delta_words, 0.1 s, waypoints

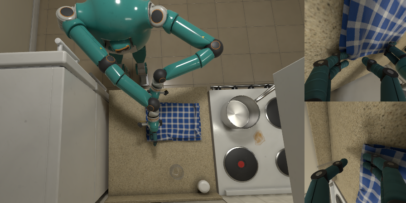R 1 1107 -4, 2 68 -73, -15 73 67, 36, tips 0 -27 145, 12 26 146, -12 26 147. L -29 1119 186, -26 80 -54, 23 -49 -84, 31, tips 0 25 145, 12 -24 147, -12 -23 147. Camera 1152, -1 98 19, 100 1 0

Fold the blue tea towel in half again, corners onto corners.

R left 4 up 10 tipaway 1 cw 4 tipright 4 open 1t500500500i500500500m500500500 L down 4 tipaway 1 tipright 1 open 5t500500500i500491502m500500500
